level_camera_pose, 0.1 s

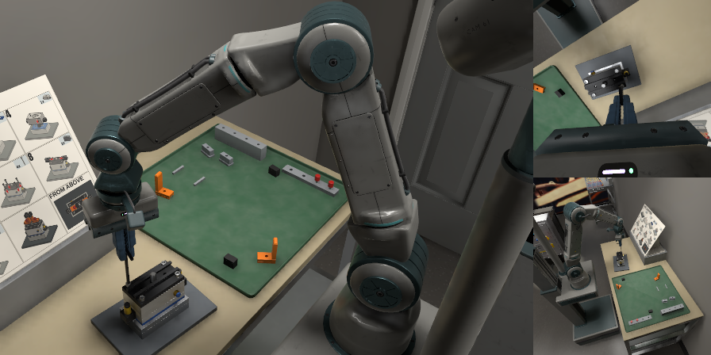R -185 725 693, 0 100 0, -85 0 -53, 4. Base. Camera 922, 5 62 79, 100 -8 0
R454681423500600500415500447004 B500500500

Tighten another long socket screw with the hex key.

R453682423500600500401500487000
